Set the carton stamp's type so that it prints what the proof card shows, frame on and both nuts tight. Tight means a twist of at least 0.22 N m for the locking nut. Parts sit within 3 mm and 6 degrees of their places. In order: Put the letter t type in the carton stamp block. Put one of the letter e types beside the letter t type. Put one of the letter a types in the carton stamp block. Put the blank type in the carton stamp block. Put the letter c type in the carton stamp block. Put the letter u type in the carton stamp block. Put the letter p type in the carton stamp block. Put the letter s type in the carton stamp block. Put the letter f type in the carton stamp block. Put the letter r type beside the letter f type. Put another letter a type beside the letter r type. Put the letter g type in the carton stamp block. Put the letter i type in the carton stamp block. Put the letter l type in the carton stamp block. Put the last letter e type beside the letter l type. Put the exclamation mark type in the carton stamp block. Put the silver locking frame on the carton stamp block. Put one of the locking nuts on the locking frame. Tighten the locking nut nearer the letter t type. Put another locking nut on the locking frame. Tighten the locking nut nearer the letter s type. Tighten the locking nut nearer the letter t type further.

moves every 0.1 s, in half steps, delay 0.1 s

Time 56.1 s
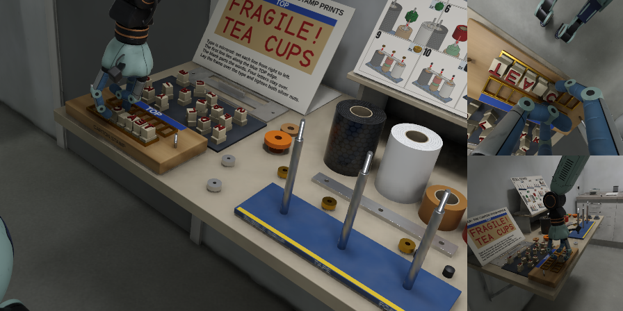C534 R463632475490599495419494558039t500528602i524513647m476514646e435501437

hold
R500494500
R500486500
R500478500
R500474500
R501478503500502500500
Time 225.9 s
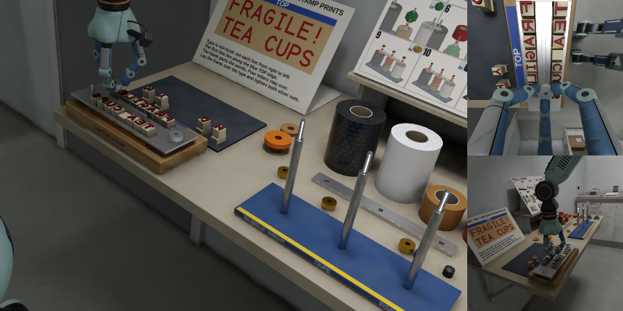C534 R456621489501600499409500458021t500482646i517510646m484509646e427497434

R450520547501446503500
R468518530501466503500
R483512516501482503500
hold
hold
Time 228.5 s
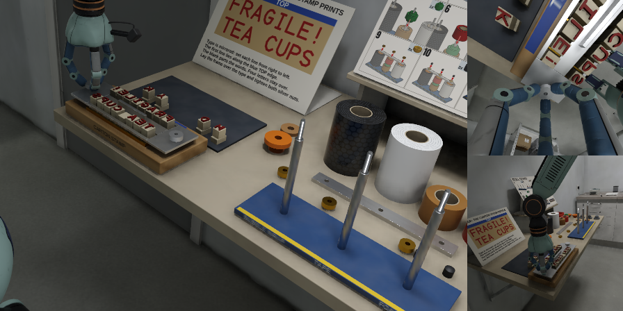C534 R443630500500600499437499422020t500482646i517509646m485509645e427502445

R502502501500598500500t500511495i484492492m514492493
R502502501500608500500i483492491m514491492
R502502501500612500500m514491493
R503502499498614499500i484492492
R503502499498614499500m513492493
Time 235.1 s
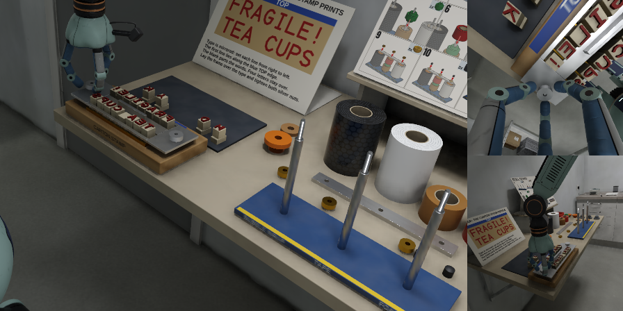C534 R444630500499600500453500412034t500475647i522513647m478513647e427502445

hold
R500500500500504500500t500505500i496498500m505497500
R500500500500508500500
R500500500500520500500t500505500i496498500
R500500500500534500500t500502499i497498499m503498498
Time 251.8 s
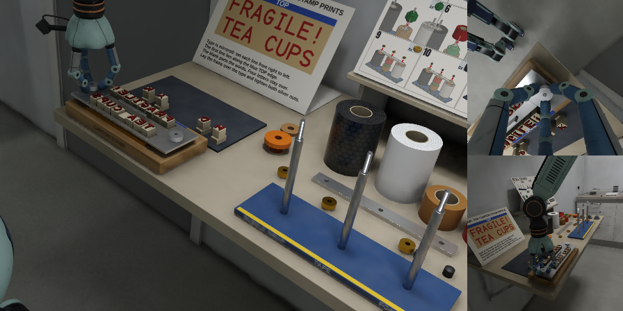C534 R443631500500600499556501583021t500481646i516509646m484510646e427503446

R501500498500614500500i492496496
R501500498500612500500t500506497m504493497
R501500498499612502500i493497497
R500500500499612502500m503494497
R500500500498612499500t500507497i492496496m505493497
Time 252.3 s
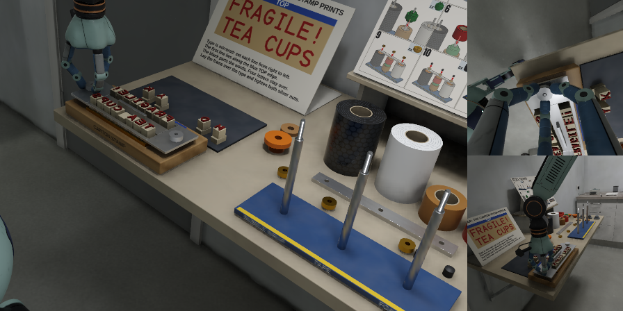C534 R444631500499600499600501492021t500481646i516509646m483509646e428503446

R498500499498614499500t500509496i491495495m507492496
R498500499500614500500t500510496i489493495m509491495
R501500498500612500500t500510495i489493494m510491494
R500500500500610500500t500511495
R498500499500594500500
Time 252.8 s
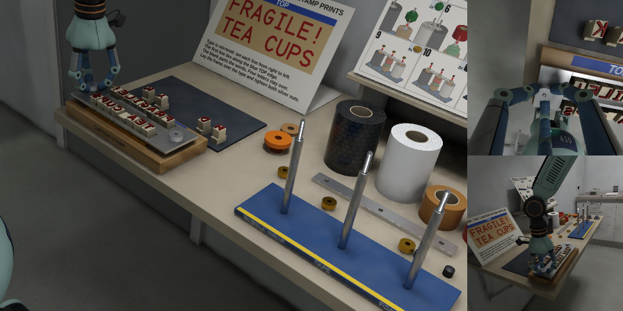C534 R444631500499600499543500410021t500481646i515509646m483509646e428503446

R498500499500572500500
R499500502500540500500
R499500502500514500500
hold
hold
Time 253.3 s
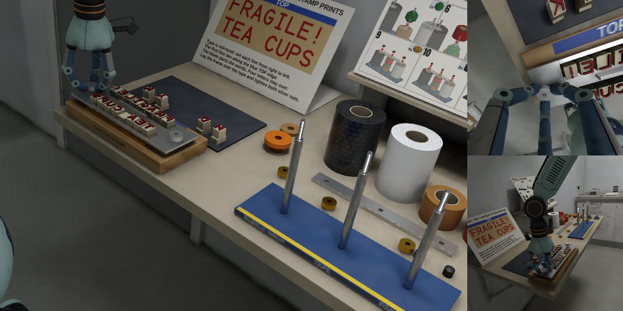C534 R444631500499600500500500400021t500481646i515509646m483509645e428503446

R500500500500498500500t500506498i494496498m505495498
R500500500500494500500t500499500i499500500m501500500
R499500502500486500500t500498500i502501500m498501500
R499500502500474500500t500496500i504502500m496502500
R500500500500448500500t500496500
R500502500500422500500t500497500
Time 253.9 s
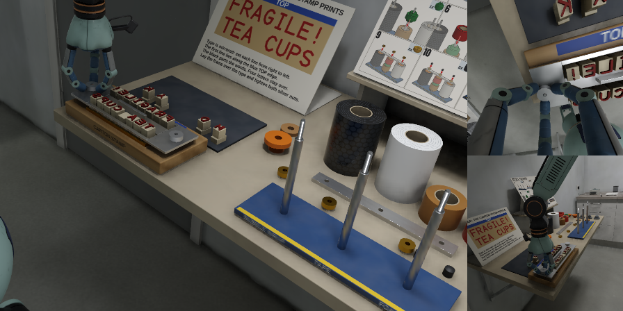C534 R444631500499600500511500401025t500479646i517511646m482510646e428503446

R500502500500404500500i503501500m500501500
R500500500500394500500t500499500m500501500
R500500500500388500500i503501500
R500500500502388501500i502501500
R500500500502386501500
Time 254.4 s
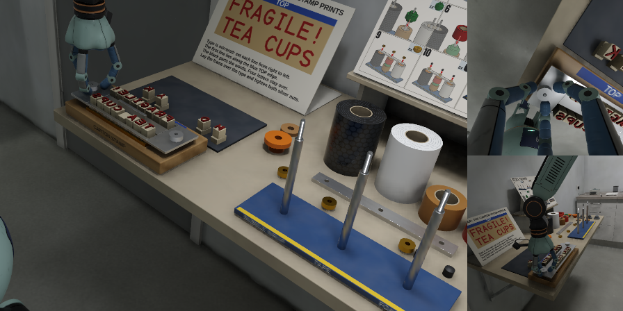C534 R444631500500600499584500446032t500476646i521512646m480512646e428503446

R500500500500386500500
R500500500500388500500m499500500
R500500500500386500500
R500500500500386500500t500499500
R500500500500386500500
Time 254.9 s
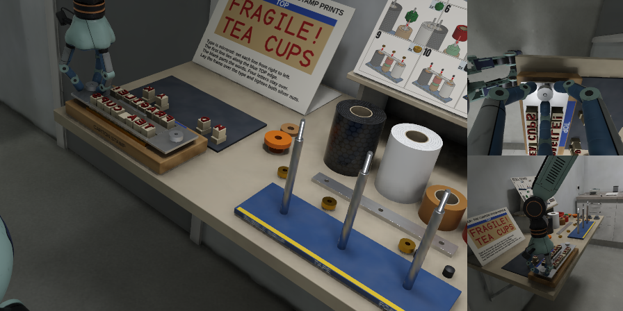C534 R444631500500600499589501546033t500476646i522513646m479512646e428503446

R500500500500388500500
R500500500500388500500
R500500500500386500500
R500500500502386501500
R500500500502386501500
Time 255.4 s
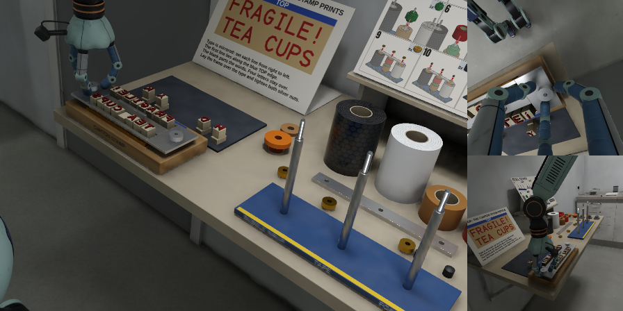C534 R443631500500600499503501600034t500475646i522513646m479512646e427503446

R500500500500388500500
R500500500500386500500
R500500500500386500500
R500500500501386498500
R500500500501388498500
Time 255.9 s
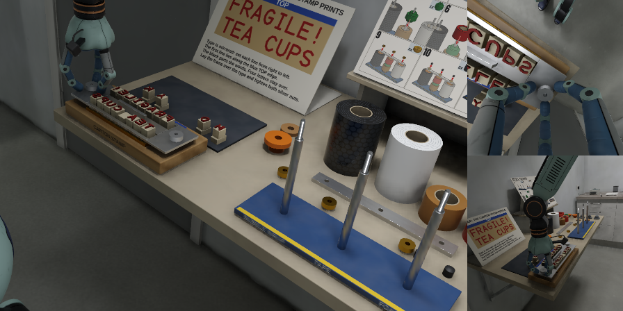C534 R444631500500600499414500551034t500475646i522513646m479512646e428503446

R500500500500388500500
R500500500500386500500
R500500500500386500500
R500500500500390500500
R500500500502404501500
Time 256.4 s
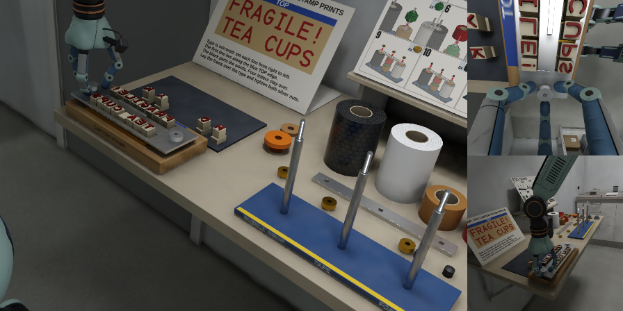C534 R443631500500600499413500451034t500475646i522513646m479512646e427503446

R500500500502426501500
R500500500500458500500
R500500500
hold
hold
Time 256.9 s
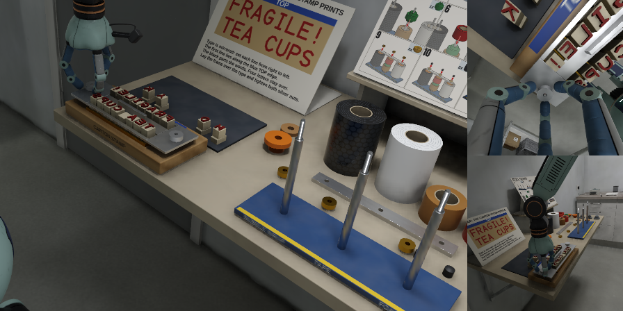C534 R443631500500600499452499412034t500475646i522513646m479512646e428503446

Rt500504500i496498500m503498500
hold
Rt500504500i496498500
Rt500504500i496498500m503498500
Rt500501500i500499500m500501500
Rt500506498i492495497m508496497
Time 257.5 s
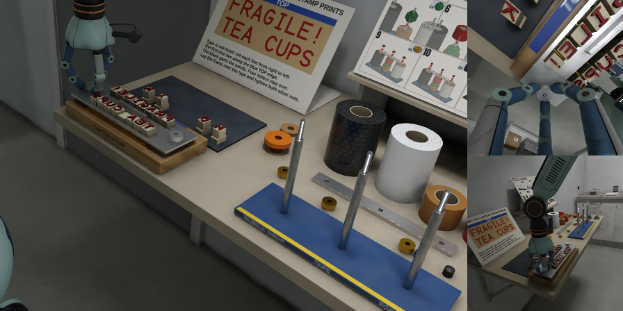C534 R444631500500600500452499412025t500480647i517510647m482510646e428503446

Rt500513493i483490490m516491491
Rt500510495i486492493m513492494
R500500500500502500500t500511495i485492492m513492493
R500502500500508500500t500513494i482491490m516490491
R500502500500516500500t500514493i480490488m518489489
R500504500500524500500
R500504500500536500500i481490489
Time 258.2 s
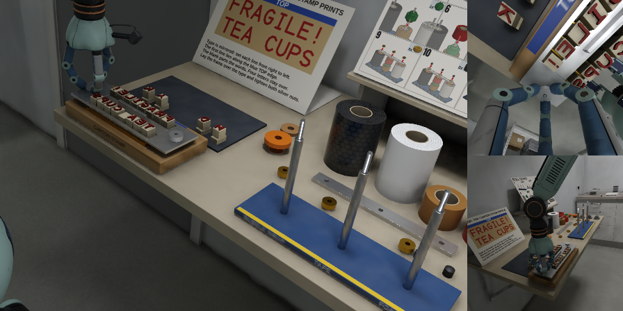C534 R444632500500600500447499415020t500482645i516508645m484509645e428503446

R500504500500546500500t500515493i479490488m520488488
R500504500500552500500t500518491i476488485m523486485
R500504500500558500500t500520489i473487482m525484482
R500504500500560500500t500521488i472486481m526483481
R500504500500560500500i472487481
